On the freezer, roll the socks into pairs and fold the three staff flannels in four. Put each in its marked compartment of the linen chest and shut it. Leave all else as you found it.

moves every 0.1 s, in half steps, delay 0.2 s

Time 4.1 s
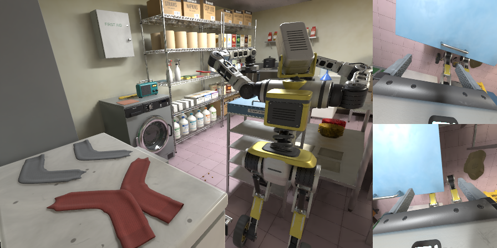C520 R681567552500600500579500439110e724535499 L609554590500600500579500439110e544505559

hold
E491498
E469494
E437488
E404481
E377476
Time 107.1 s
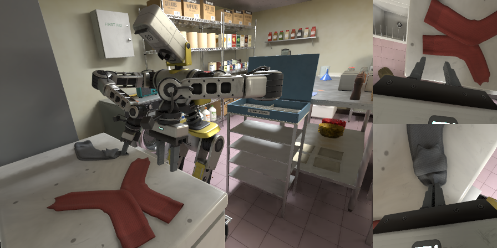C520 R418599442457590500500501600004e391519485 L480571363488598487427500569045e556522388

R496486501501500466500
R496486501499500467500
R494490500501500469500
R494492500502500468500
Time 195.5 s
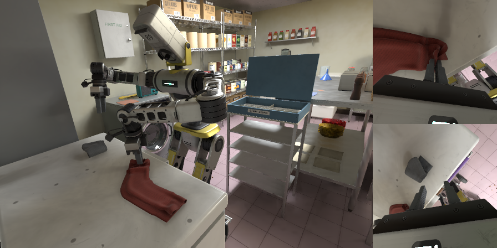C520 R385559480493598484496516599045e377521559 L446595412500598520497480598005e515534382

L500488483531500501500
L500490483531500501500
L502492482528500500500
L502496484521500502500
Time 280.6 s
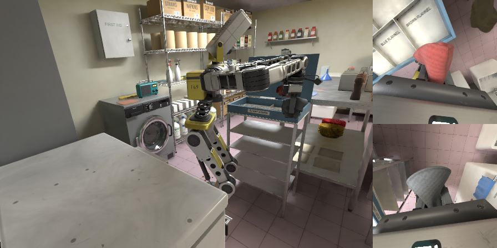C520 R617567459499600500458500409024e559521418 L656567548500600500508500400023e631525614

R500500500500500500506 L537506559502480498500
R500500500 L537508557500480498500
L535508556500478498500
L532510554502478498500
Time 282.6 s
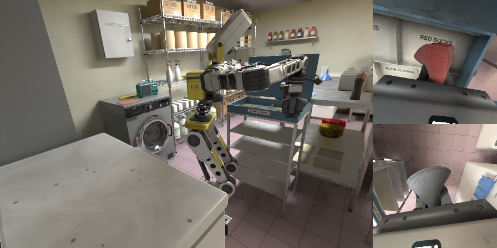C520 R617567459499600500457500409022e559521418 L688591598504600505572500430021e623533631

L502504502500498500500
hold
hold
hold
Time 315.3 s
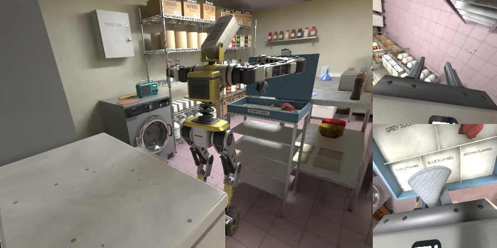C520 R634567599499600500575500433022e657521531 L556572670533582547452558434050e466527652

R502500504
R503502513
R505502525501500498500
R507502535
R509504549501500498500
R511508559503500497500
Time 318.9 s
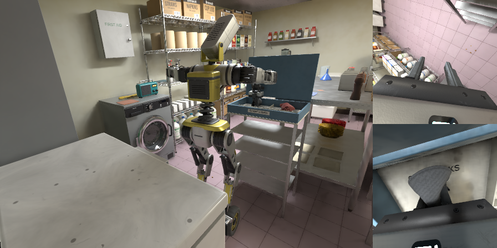C520 R643610642505600505573500432022e637541569 L556572670533582547452558434050e466527652

R500500500
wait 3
R500502500500500500515
R501504498500500500503
R500506497
R501504498500500500509
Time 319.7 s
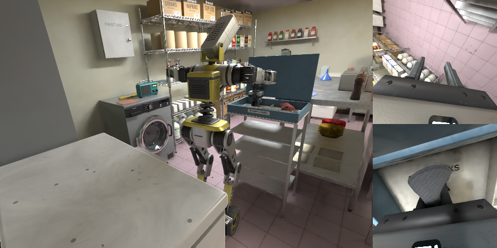C520 R643610642505600505573500432036e637541569 L556572670533582547452558434050e466527652

hold
R501502498
R501502498500500500510
R501500498
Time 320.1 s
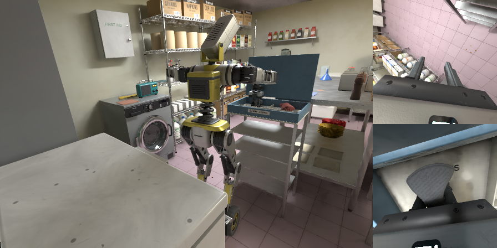C520 R643611642505600505573500432036e637541569 L556572670533582547452558434050e466527652

R500500500500500500511
hold
R500498500500502500510
hold
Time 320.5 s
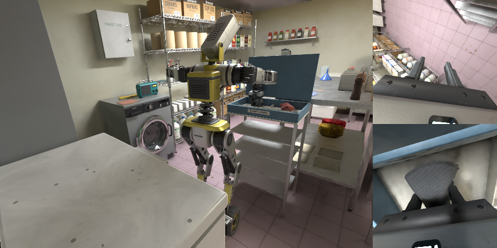C520 R643611642505600505573500432056e638541569 L556572670533582547452558434050e466527652

R502498501500500500510
R500498500
R499498502500500500510
R500498500
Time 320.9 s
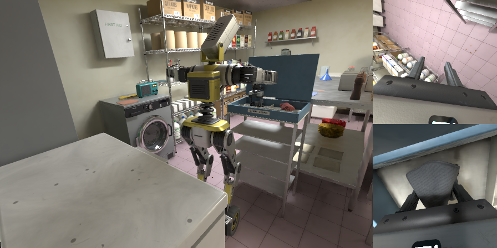C520 R643610642505600505573500431076e638541569 L556572670533582547452558434050e466527652

R500498500500500500511
R500496500
R500496500500500500508
R500496500
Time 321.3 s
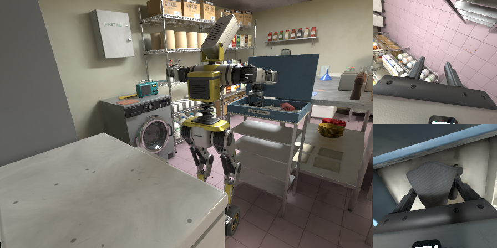C520 R643610642505600505573500431097e638541569 L556572670533582547452558434050e466527652

R500496500
R498488499
R498480499
R497472497
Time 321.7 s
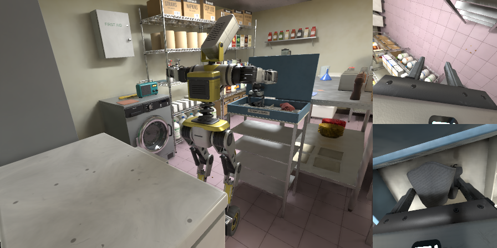C520 R643609642505600505573500431105e638540569 L556572670533582547452558434050e466527652

R497466497
R497458497
R495450496
R494444495
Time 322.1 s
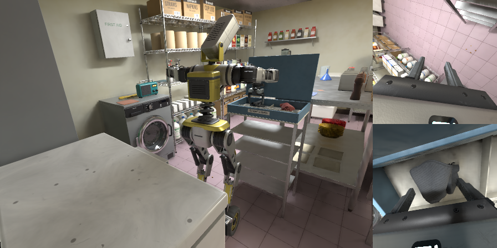C520 R643603642505600505573500431105e639538568 L556572670533582547452558434050e466527652

R495444496
R498454496
R498468499
R500482500
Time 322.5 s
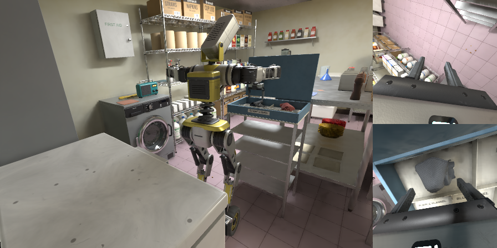C520 R642592641505600505573500431105e641532566 L556572670533582547452558434050e466527652

hold
hold
hold
R497504503498500499500
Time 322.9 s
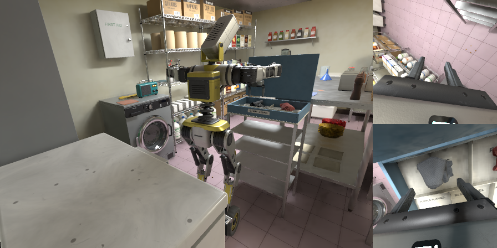C520 R642587640505600505573500431105e642530566 L556572670533582547452558434050e466527652

R496508507495500496503
R494514513491500492500
R490522518487500487495
R493526518486500486500
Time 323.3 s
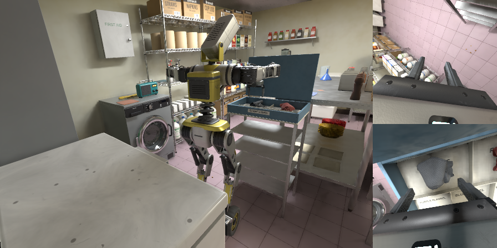C520 R641588642507600503573497431108e640530567 L556572670533582547452558434050e466527652

R496528515486500486497
R499530510486502486500
R502532507487502487500
R503534503491500489500
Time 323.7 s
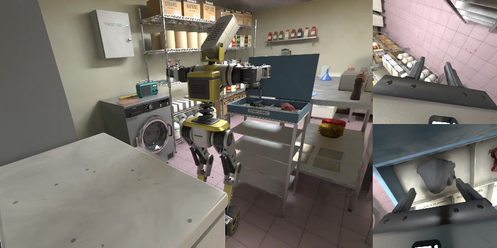C520 R640594645517598492571482432101e630532577 L556572670533582547452558434050e466527652

R504536501494500492500
R508536499495500493500
R508536496495500496500
R507528498497500497500
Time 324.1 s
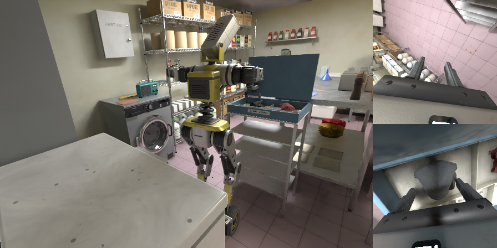C520 R641602646524596485569473433101e621536583 L556572670533582547452558434050e466527652

R504518498498500496500
R504508498
R501504498
hold
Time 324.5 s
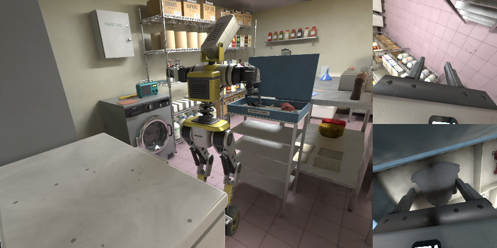C520 R642607645526595483568469434100e616540585 L556572670533582547452558434050e466527652

hold
R500502500500500500495
R501504498
hold
R501502498498500499495
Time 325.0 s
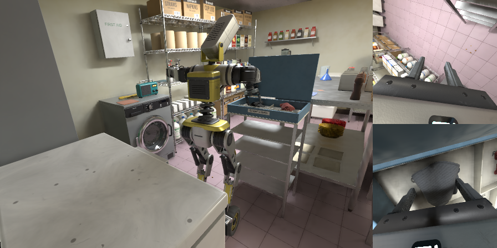C520 R642607645526595483569470434100e617540584 L556572670533582547452558434050e466527652

R501504498
R501504498500500500495
hold
R503504500500500500495
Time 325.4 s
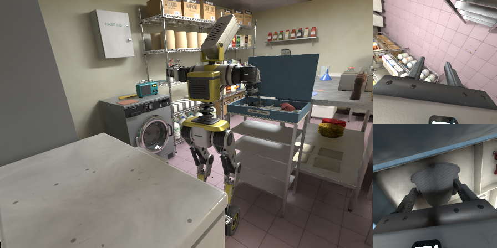C520 R642607645526595483569469434090e617540585 L556572670533582547452558434050e466527652

hold
R503502500498500499495
R504502498
R501502498500500500495
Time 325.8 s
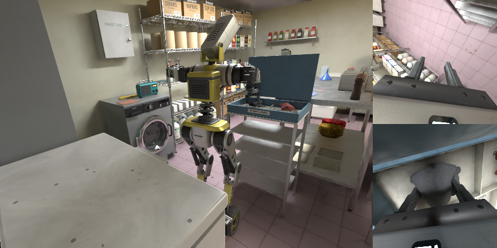C520 R642608645526595483569470434080e617540584 L556572670533582547452558434050e466527652

R503504497
R501502498500500500495
hold
R501502498498500499495
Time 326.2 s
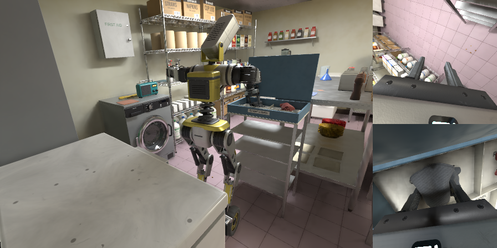C520 R643608644526595483569470434065e617541584 L556572670533582547452558434050e466527652

R501504498
R500504500500500500495
hold
R501502498500500500495
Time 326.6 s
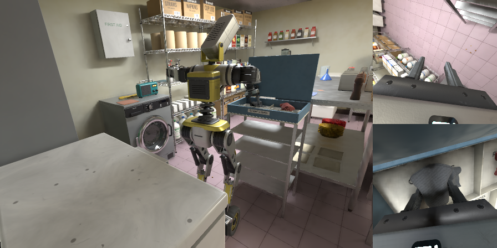C520 R643608644526595482569469434060e617541584 L556572670533582547452558434050e466527652

hold
R500500500500502500495
hold
R499500502500500500495
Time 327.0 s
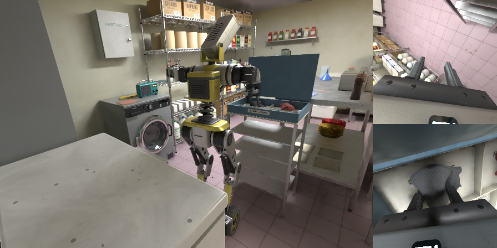C520 R643609644526595482569469434051e617541584 L556572670533582547452558434050e466527652

hold
R500500500500500500495
hold
R500500500500500500495
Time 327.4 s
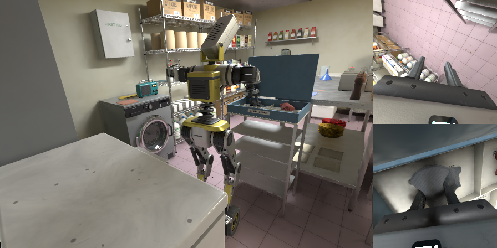C520 R643609644526595482568469434041e616541584 L556572670533582547452558434050e466527652

hold
R500502500503500503500
R500500500505498507500
R501498498511498512500
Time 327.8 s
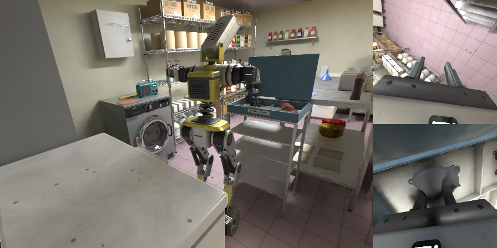C520 R643608644526595482568469434033e617541584 L556572670533582547452558434050e466527652

R500496500517498517500
R499496502517500520500
R499496502517500520500
R499496502517498520500
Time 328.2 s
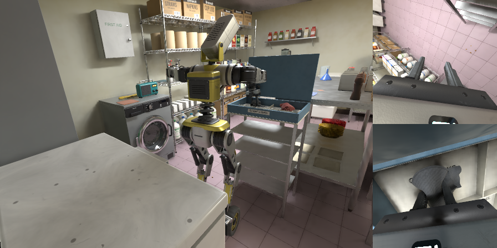C520 R643608644519598490571480433033e626539579 L556572670534582547452558434050e466527652

R500496503517498520500
R500496503517498520500
R499496502517498520500
R499498502519498518500
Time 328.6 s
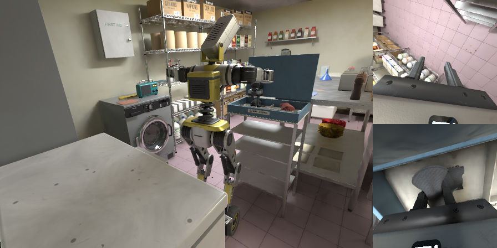C520 R643607644504600503573499432033e635539572 L556572670533582547452558434050e466527652

R499498502519498518500
R499498502517500520500
R499498502517500520500
R500498500519498521500
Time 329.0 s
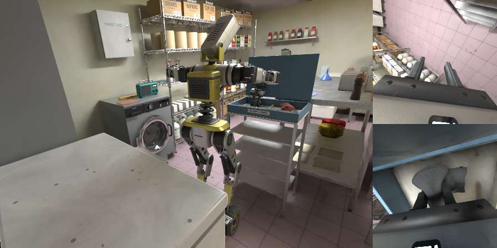C520 R643606645490598517573518434032e641542565 L556572670533582547452558434050e466527652

R498500499519498521500
R500498500517498520500
R499498502516498518500
R499498502519500518500
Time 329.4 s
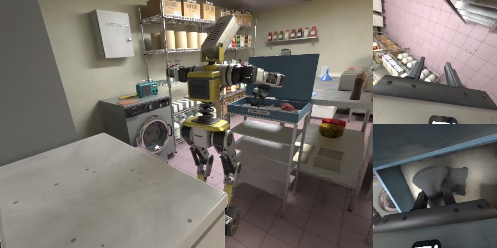C520 R642606645476592530569538439032e645545558 L556572670533582547452558434050e466527652

R500498500519500518500
R500498500517498520500
R499498502517498520500
R500500500514500514500
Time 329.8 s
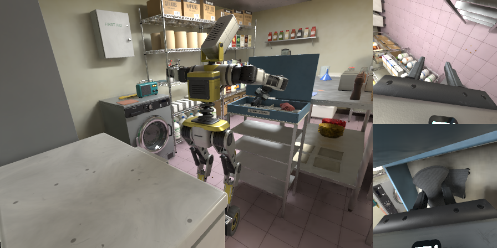C520 R642605645463583541563555445032e647550553 L556572670533582547452558434050e466527652

R501500498508500509500
hold
hold
hold
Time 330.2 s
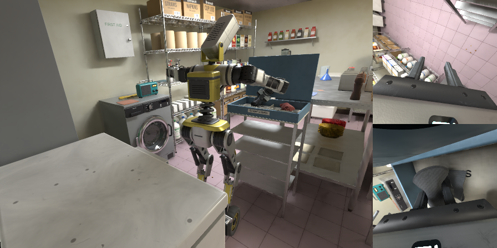C520 R642605645454574549557567452032e647554550 L556572670533582547452558434050e466527652

R504498495500500500504
R508498491500500500511
R514498483
R517498480498498499504
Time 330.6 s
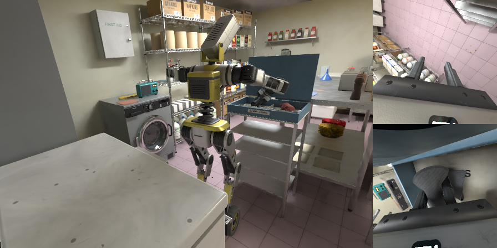C520 R643605644454574549557567452043e647554550 L556572670533582547452558434050e466527652

R519496480
R521494481500500500505
R521494481
R521492481
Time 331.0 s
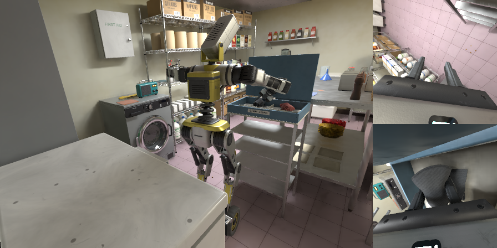C520 R646604640454575548557566452052e648553547 L556572670533582547452558434050e466527652

R520488483498500499500
R518484484
R516480484497500497500
R513478485497500497503
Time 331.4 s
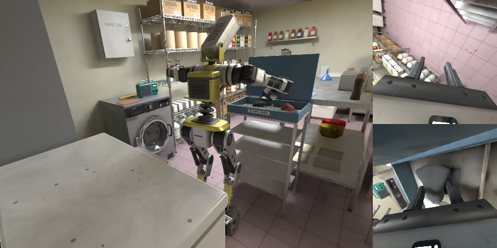C520 R651602636454575548557566452052e650552543 L556572670533582547452558434050e466527652

R512478486
R509476486497500497500
R508474491495500493500
R506476490494500492500
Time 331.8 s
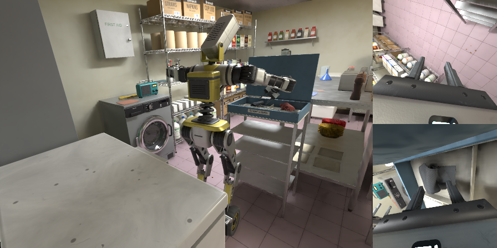C520 R654597633455576547558564451055e652549541 L556572670533582547452558434050e466527652

R503478490491502492500
R503476490491502492500
R503474490492500491500
R502474488492500491500
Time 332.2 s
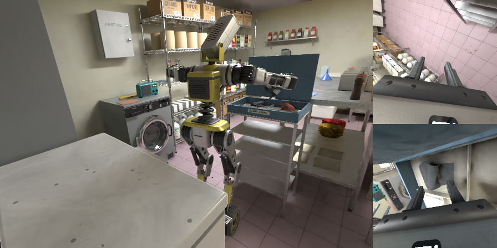C520 R655592631460581543561558447055e653546539 L556572670533582547452558434050e466527652

R499474492492500491500
R498474490492500491500
R498476493492500494500
R499482494495500496500
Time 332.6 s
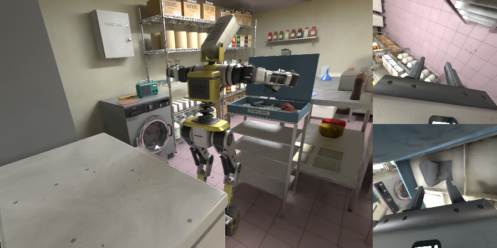C520 R655586629466586538565550443055e655541538 L556572670533582547452558434050e466527652

hold
hold
hold
R496500505497500497500
